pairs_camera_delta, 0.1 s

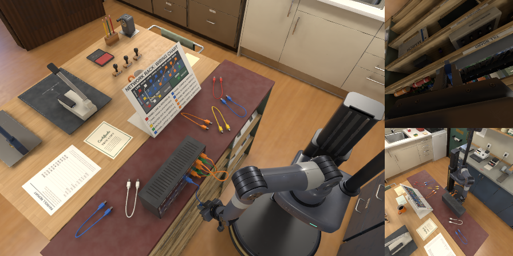R 44 398 1345, -52 5 85, -73 49 -47, 15. Base. Camera 2005, 0 -58 -82

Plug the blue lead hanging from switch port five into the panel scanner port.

position x=+8 y=-3 z=-13 grip=-15 | base forward=+0 left=+0 turn_left=+0.0
